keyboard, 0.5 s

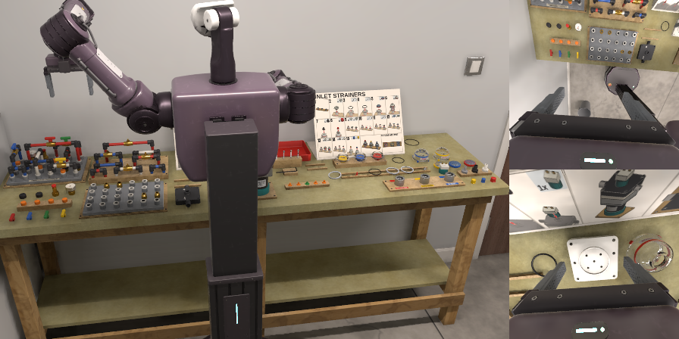R -105 1027 1870, 0 100 0, 99 0 13, 110. L -585 567 1533, 0 100 0, 99 0 16, 110. Base. Camera 1064, 0 49 87, 100 0 0

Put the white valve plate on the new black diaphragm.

R> a1 f11
